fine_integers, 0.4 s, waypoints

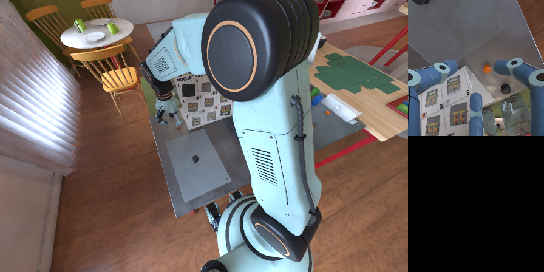R 465 162 989, 0 -2 -100, 90 43 -1, 51, tips 0 -34 146, 29 17 146, -29 17 146. Base. Camera 38 184 1489, 49 -21 -85, -38 -92 0
46519,16243,98857,16713,26414,-254,5144,0,-3397,14649,2909,1663,14611,-2913,1692,14634,0,0,0

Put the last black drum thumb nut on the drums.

60534,18001,92809,15829,26620,-325,5151,0,-3410,14650,2903,1651,14617,-2959,1670,14646,-1,-6,0
